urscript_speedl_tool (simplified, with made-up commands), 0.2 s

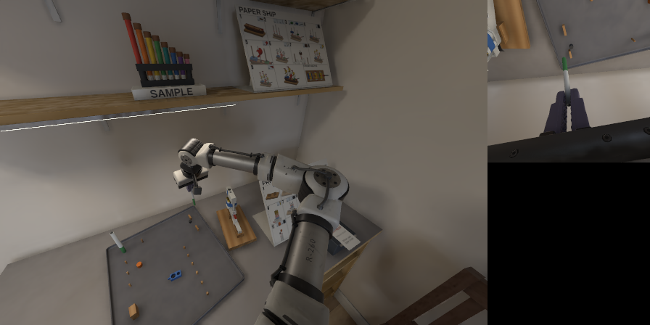R -213 429 508, -27 90 34, -79 0 -62, 8. Base. Head 0 31. Camera 691, 0 52 85, 100 0 0

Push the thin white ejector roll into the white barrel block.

speedl(in_tool([0.042, -0.211, -0.108, 0.17, 0.04, 0.33]), a=5)
rq_move(241)
set_base([0.000, 0.000, 0.00])
set_head([0.00, 0.00])
